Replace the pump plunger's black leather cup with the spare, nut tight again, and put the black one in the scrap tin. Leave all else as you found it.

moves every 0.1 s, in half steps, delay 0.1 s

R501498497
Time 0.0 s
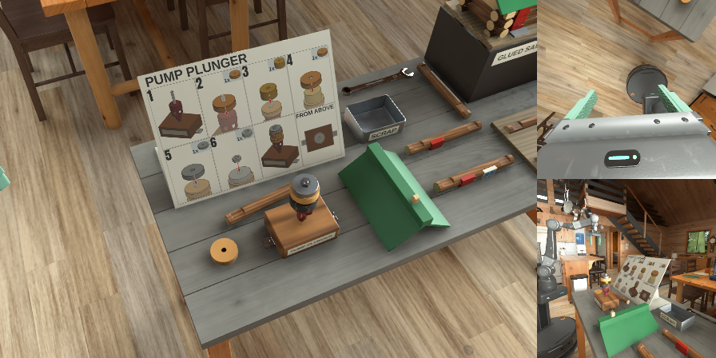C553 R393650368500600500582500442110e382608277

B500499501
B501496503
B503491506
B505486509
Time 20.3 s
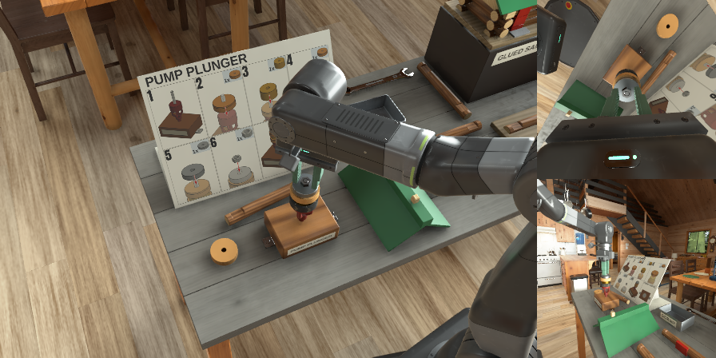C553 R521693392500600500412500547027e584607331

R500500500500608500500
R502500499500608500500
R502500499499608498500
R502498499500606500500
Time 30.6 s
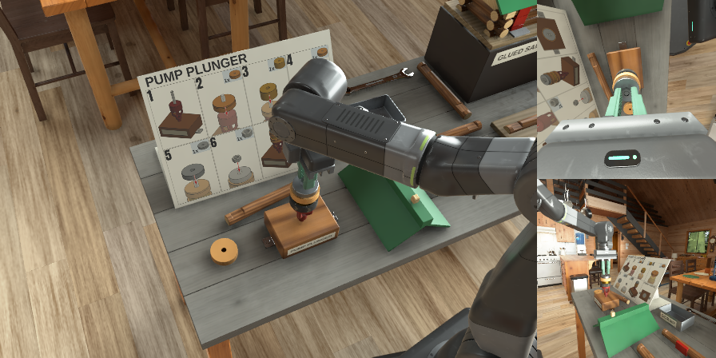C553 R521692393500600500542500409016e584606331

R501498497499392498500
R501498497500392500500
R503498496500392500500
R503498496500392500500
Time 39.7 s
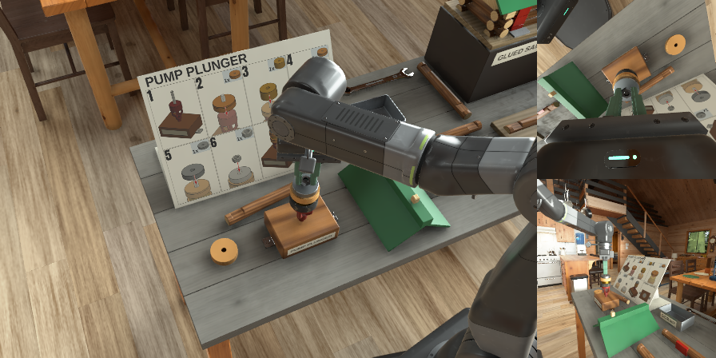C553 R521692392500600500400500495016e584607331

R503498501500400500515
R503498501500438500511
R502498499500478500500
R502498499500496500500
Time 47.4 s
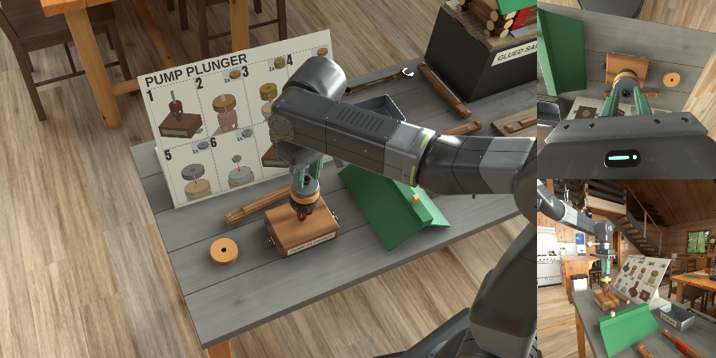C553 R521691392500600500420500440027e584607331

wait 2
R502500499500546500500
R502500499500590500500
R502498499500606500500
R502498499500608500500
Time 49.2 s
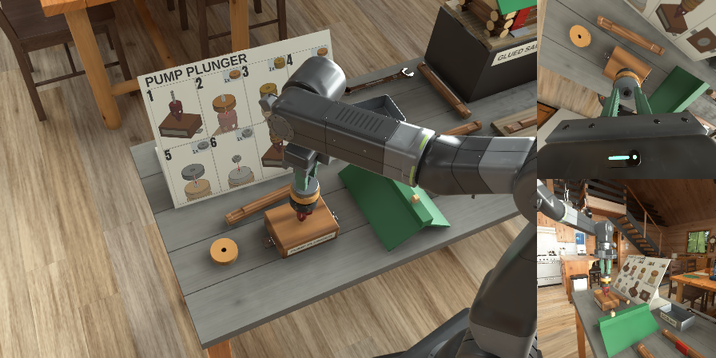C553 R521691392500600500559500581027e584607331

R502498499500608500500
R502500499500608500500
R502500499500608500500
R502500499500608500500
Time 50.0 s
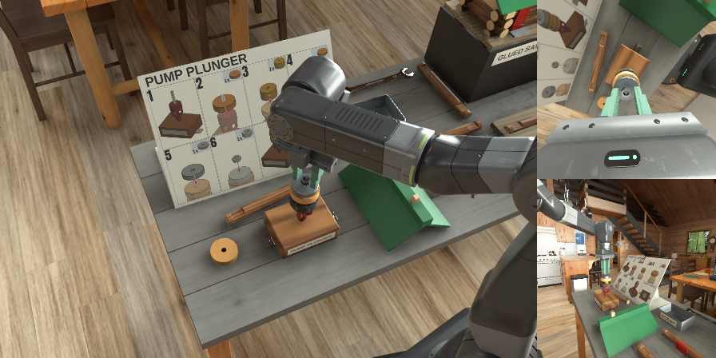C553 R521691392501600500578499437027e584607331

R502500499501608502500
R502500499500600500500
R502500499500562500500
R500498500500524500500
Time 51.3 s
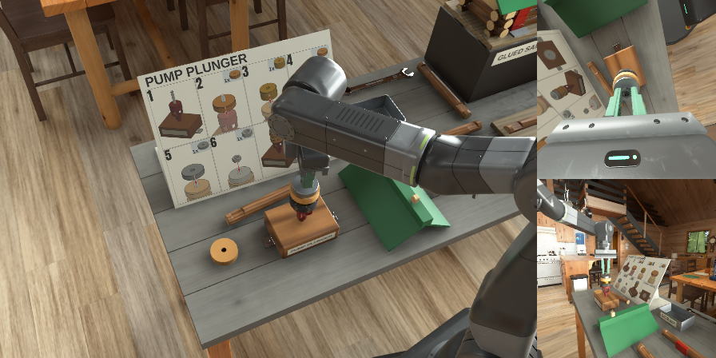C553 R521691393500600500514500401016e584606331

R502498499500402500500
R501498497500402500500
R501498497500402500500
R501498497500402500500
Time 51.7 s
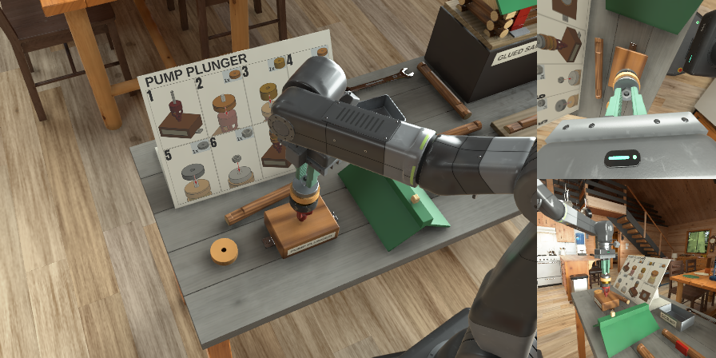C553 R521691393500600500576500435016e584606331

R501498497500402500500
R503498496498402501500
R503498496500400500500
R503498496499400498500
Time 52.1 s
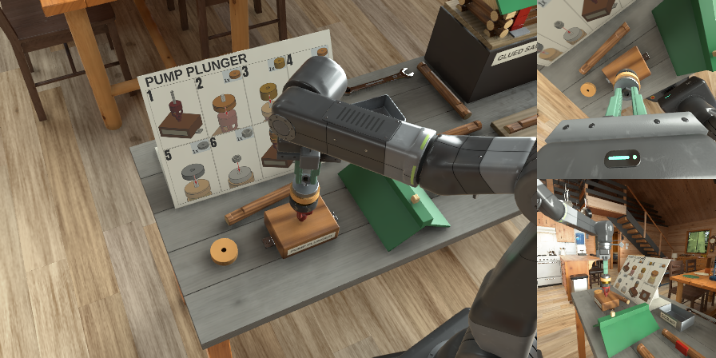C553 R520691393500600500600500503016e584606330

R503498496499402498500
R503498496499402498500
R504498498500402500500
R504496498500408500500
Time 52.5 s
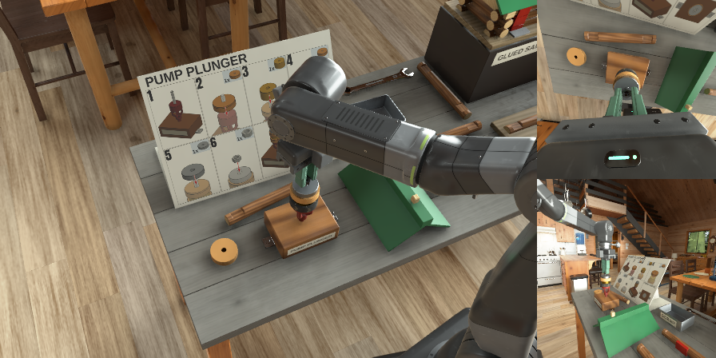C553 R520691393500600500572500569016e584606331

R504494498500442500500
R504494498
R504496498499498498500
hold
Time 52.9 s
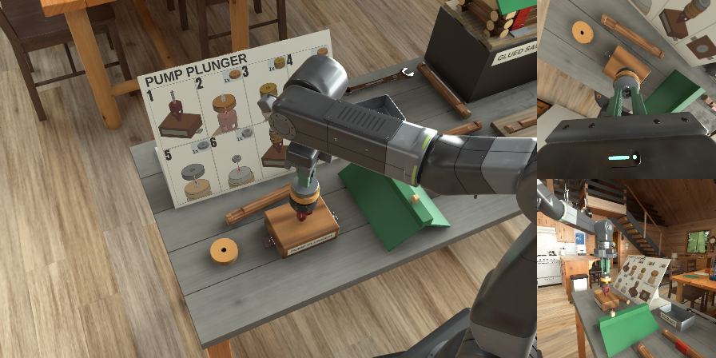C553 R521690392500600500544500590016e585606330

R500498500500500500500
hold
R502498499
R505492497500504500500
R511484494500510500500
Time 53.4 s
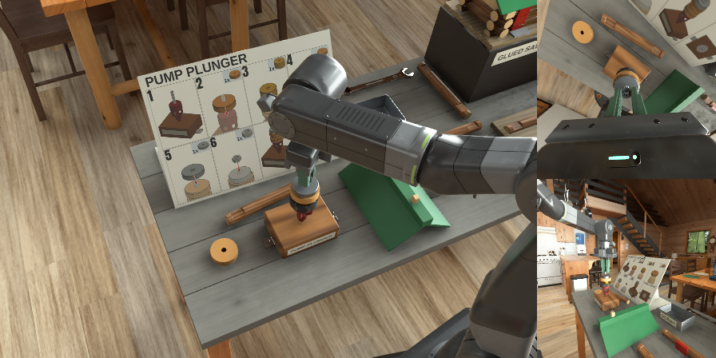C553 R521690392500600500544500590016e585606330

R529482483500518500500
R549486472500526500500
R562500463500532500500
R566518461500536500500
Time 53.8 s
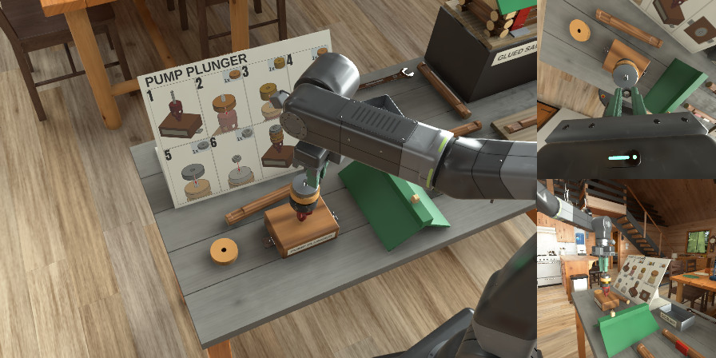C553 R526687389500600500555500583016e591605326

R561538466500536500500
R552554471500536500500
R538568478500538500500
R524576485500538500500
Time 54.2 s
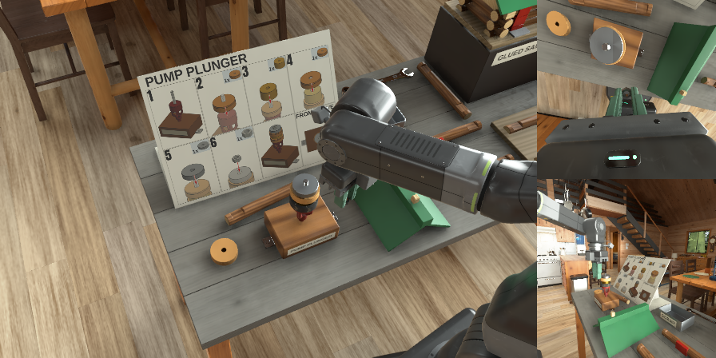C553 R539695382500600500575500566016e600605320

R514582493499536498500
R507584496500532500500
R504592498500520500500
R502598499
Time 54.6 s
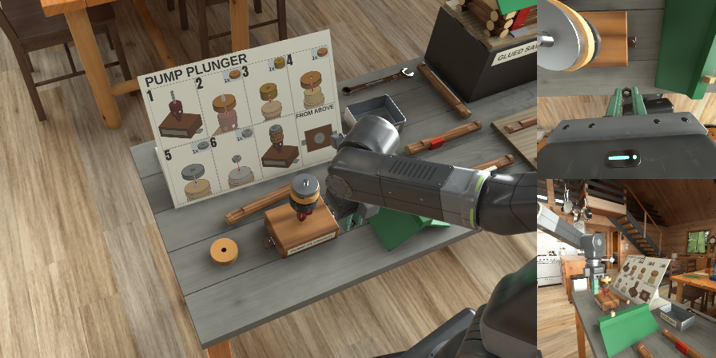C553 R543712380501600500590500543016e596605323

R500592500
R502576499
R502552499
R502530499501500502515
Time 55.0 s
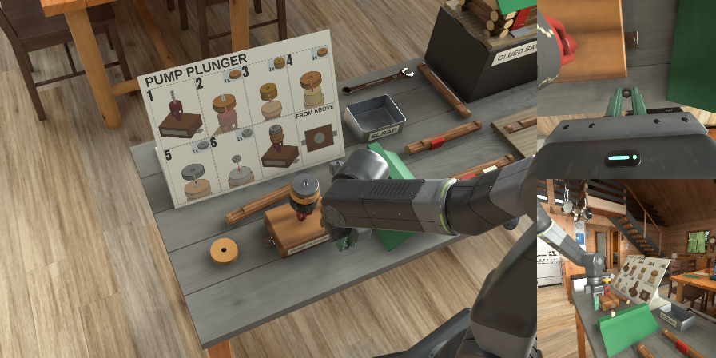C553 R543732380501600500591499541016e584607331

R500512500501500502514
hold
hold
hold
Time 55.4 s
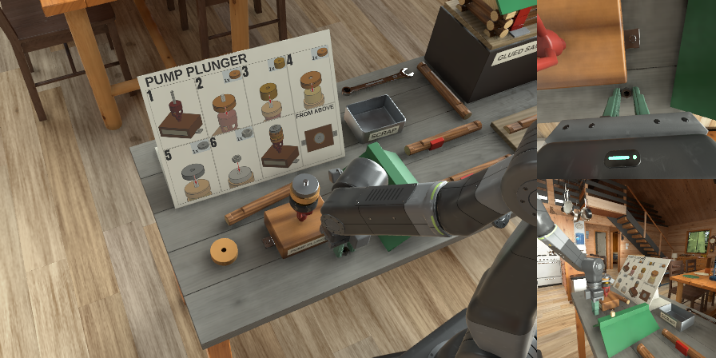C553 R543736379500600500591500541030e582607333

hold
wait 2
R502488499
R502470499
R502444499
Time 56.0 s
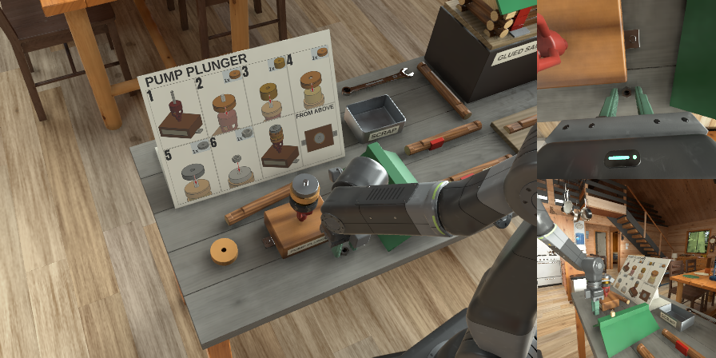C553 R543734379500600500591500541030e582607332

R500422500500500500534
R500406500
R498396501
R493392504
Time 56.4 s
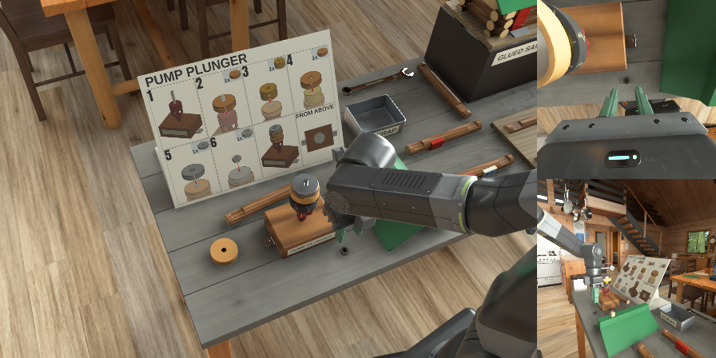C553 R543717380500600500591500541030e593605325

R485396510
R469404518
R451414528
R433438539
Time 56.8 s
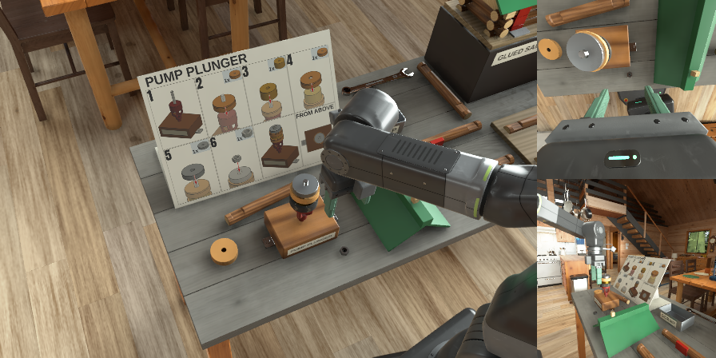C553 R538695382500600500591500541064e600605320

R421468548
R427506542
R446534530
R472540515
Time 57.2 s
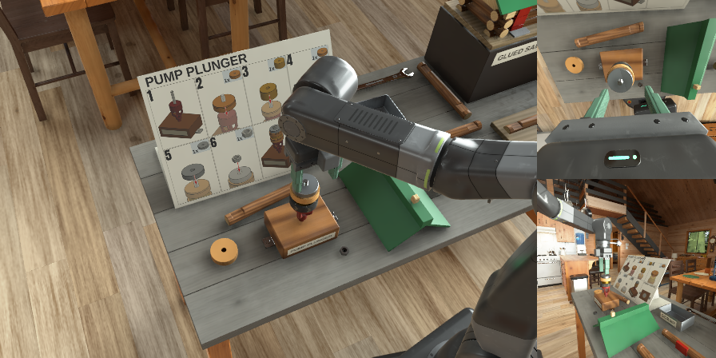C553 R523690391501600500591500541064e588606328

R491532505
R500516500
hold
hold
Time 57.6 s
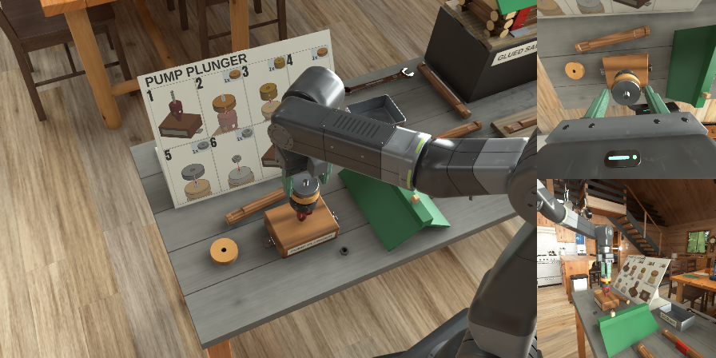C553 R521696392500600500591500541064e583607331

R502500499500500500470
hold
hold
hold
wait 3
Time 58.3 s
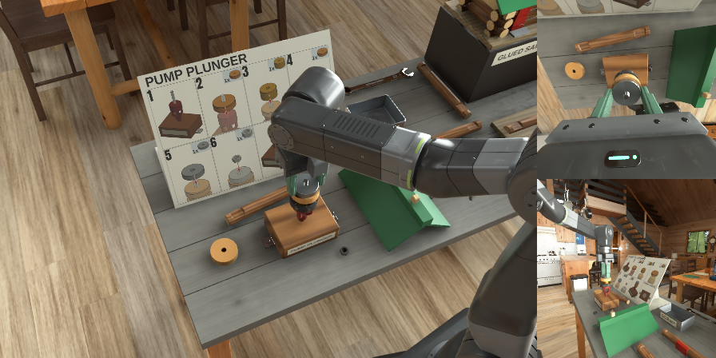C553 R521696392500600500591500541049e583607331

hold
R502486499
R502472499
R502466499
R502468499
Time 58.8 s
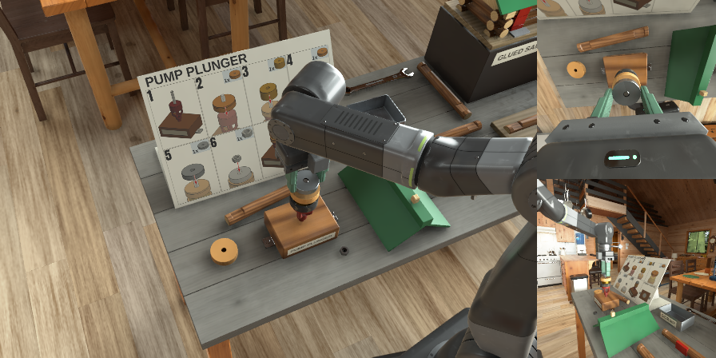C553 R521693392500600500591500541049e584607331

R502478499
hold
hold
hold
R494492492
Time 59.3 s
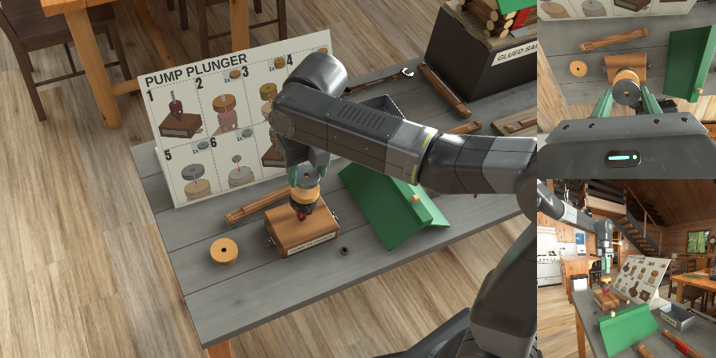C553 R521689392500600500591500541049e585606330

R482484482
R461484464
R442490444
R427500430
